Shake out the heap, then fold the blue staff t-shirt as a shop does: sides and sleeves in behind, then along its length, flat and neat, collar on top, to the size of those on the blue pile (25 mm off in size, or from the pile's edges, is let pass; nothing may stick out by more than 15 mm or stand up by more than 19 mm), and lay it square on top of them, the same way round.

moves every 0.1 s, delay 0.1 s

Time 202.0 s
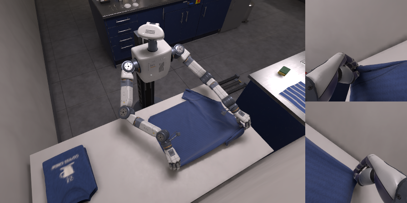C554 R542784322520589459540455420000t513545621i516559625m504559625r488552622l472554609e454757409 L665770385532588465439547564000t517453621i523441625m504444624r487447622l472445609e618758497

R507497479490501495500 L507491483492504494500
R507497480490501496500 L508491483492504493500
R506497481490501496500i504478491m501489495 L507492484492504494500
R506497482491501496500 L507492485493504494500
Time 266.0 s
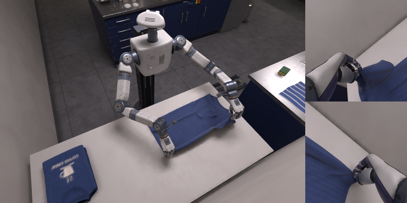C554 R530777346505599489546488412000t513548621i517557625m503556624r488551622l472553609e445747415 L642752400509597478464524590000t517453622i529446625m503446625r487451622l472449609e624739510

R492499513496500498500 L483496534499499500500
R493501514496500498500 L483501534498499500500
R493503514496500498500 L483506534497499500500
R493505514496500498500e483505508 L484511534497499499500
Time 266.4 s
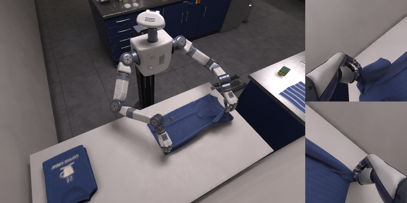C554 R527777352508598483545481413000t513548621i517557625m503556624r488551622l472553609e439750418 L635750413510597476463526589000t517453622i529446625m503446625r487451622l472449609e627741523

R494506514496500498500 L484514534497499499500
R494507513496500498500 L484516532497499499500
R494508512496500498500 L485518531497499499500e499500538
R494508510496500498500 L487519528497499499500e498499535
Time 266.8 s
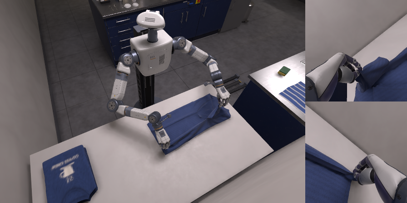C554 R525779356511597478545476414000t513548621i517557625m503556624r488551622l472553609e432752421 L629755425512595472462530587000t517453622i529446625m503446625r487451622l472449609e626744540

R496508509496500498500 L488519525497499499500e496499531
R496508507496500498500 L489521521497499499500e494501528
R497507506496500498500 L490523519498499499500
R497508506497500498500 L491524517498499499500
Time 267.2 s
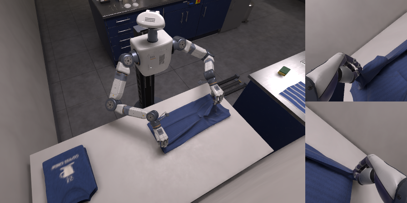C554 R523782360514595472544469416000t513548621i517557625m503556624r488551622l472553609e428755425 L623763437514593467461536585000t517453622i529446625m503446625r487451622l472449609e625744553

R498508506497500498500 L492525516498499499500
R498508504497500499500 L493526515498499499500
R498508504497500499500 L494525513498500499500
R498508503497500499500 L495521510498500499500
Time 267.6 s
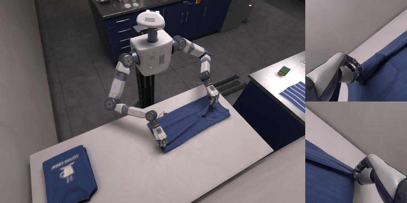C554 R522785362516593468543464417000t513548621i517557625m503556624r488551622l472553609e426757429 L619773443516592465461539583000t517453622i529446625m503446625r487451622l472449609e621746562

R498507503497500498500 L496519508
R499506502 L496518507499499499500
R499506502498500499500 L497516506499500499500
R500506501 L498514505499500500500
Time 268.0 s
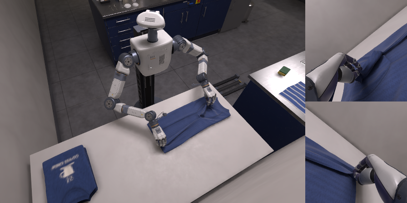C554 R521788363518592465542460419000t513548621i517557625m503556624r488551622l472553609e424759431 L618781447518591463461541582000t517453622i529446625m503446625r487451622l472449609e616749567

R500505501498500499500 L499511504499500500500
L499507503
hold
R500500499500500500500
